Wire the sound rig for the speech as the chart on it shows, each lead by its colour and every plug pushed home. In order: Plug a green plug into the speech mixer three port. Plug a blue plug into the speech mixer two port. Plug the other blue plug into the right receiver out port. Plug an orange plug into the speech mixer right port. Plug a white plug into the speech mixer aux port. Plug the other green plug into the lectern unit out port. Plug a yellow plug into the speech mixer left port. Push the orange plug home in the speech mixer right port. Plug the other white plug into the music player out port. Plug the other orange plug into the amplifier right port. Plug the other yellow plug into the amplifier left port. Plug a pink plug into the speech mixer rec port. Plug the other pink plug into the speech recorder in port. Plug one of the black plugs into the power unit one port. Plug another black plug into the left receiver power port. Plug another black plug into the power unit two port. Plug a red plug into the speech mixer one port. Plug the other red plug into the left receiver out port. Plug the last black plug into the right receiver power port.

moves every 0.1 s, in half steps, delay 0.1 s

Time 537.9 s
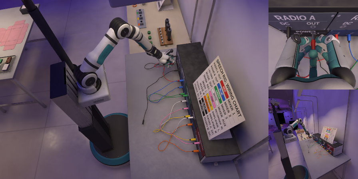C557 R540810505562578502440550438024t500476647i523492647m506513645r512483593l485498645e456678467

R510498498
R506498498
R506496498
R506496498
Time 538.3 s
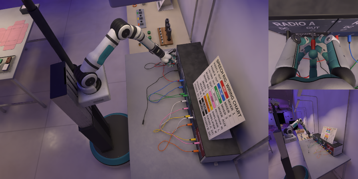C557 R543810506560580502438548438024t500476647i523492647m506513645r512483593l485498645e457678466

R506496498
R504498498
hold
hold
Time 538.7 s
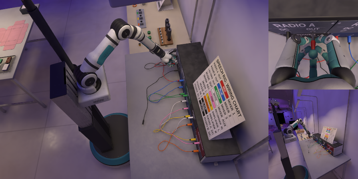C557 R543810506560580502438548438024t500476647i523492647m505514645r512483593l484500645e457679466

hold
R495496498
R488496496
R483498496
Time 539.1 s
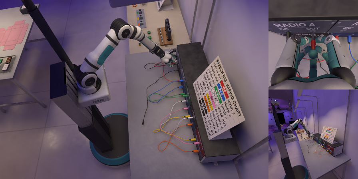C557 R542810505560580502438549438024t500476647i523492647m506513645r512483593l485499645e457678466

R483498496
hold
hold
R498498496
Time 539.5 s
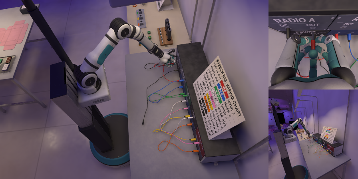C557 R540810505560580502438549438024t500476647i523492647m506513645r512483593l485499645e456677467

hold
R498498496500498500500
R501496497501494493500
R503494497502490488500
R506496498501492491500
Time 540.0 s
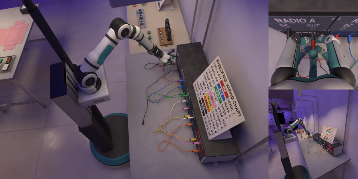C557 R541810505564577505443551436024t500476647i523492647m506513645r512483593l485499645e456677466

R507496497501496497500
R508498499
R508498499
R506498498
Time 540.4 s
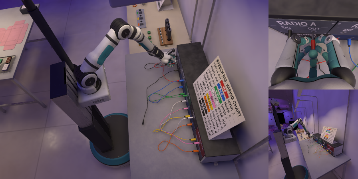C557 R543810505564576507445552435024t500476647i523492647m506513645r512483593l485499645e457678466

R506496500
hold
R506498498
hold
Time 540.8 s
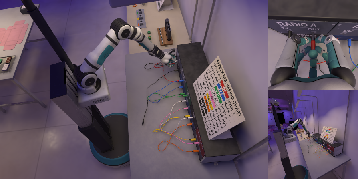C557 R543810506564576507445552435025t500476647i523492647m505514645r512483593l484500645e457678466

hold
R497496497
R490496496
R485496495
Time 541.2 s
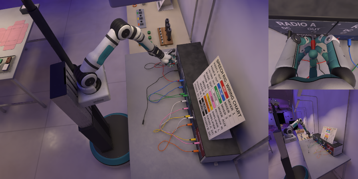C557 R543810505564576507445552435024t500476647i523492647m506514645r512483593l485499645e457678466

R483498496
R488496498
R495496498
hold
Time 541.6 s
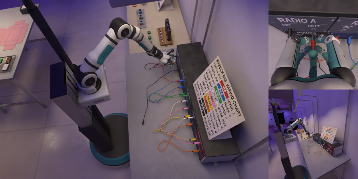C557 R540810505564576507445552435024t500476647i523492647m506513645r512483593l485499645e456677466

hold
R501498497500508500500
R504500498499516498500
R504500500
R504498498500504500500
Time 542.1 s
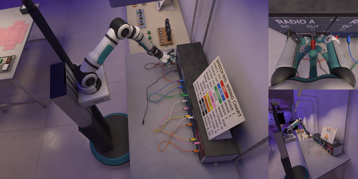C557 R541810505565576502441552439024t500476647i523492647m506513645r512483593l485499645e456678468

R506496498
R507496497
R506498500
R506498500
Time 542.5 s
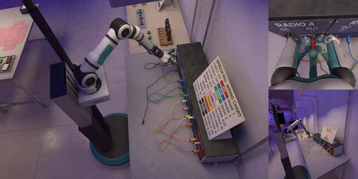C557 R543810505565576501440552439024t500476647i523492647m506513645r512483593l485499645e456679467

hold
hold
hold
R504498498
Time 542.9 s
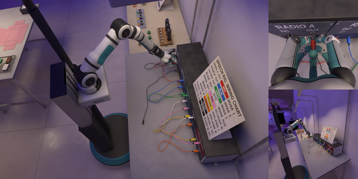C557 R544810506565576501440552439024t500476647i523492647m506513645r512483593l485499645e457679467

R508496499
R510496498
R509496496
R506496498
